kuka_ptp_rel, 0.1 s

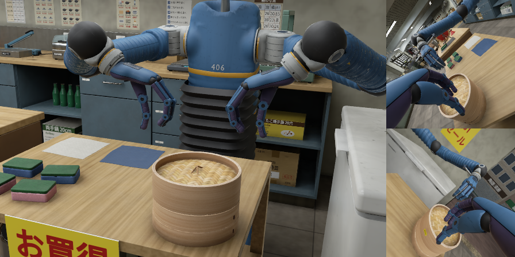R joints 91 15 -66 56 116 -76 -59, 915 54 973, -2 25 -97, -12 96 26, 34, tips 15 17 144, 23 66 142, 6 66 143, -11 67 138. L joints 90 43 -67 71 115 -80 -56, 886 285 976, 3 -13 -99, -12 98 -14, 34, tips 15 -17 145, 23 -66 142, 6 -66 142, -11 -67 138. Torso joints 256. Camera 1719 409 1229, -91 -29 -30, -31 95 3

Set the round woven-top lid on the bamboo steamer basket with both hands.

R: PTP_REL {A1 0.07, A2 0.87, A3 0.29, A4 1.51, A5 0.02, A6 -0.11, A7 0.94}
R: GRIP(34.1)
L: PTP_REL {A1 0.17, A2 0.72, A3 0.31, A4 1.24, A5 0.17, A6 -0.21, A7 0.84}
L: GRIP(34.3)
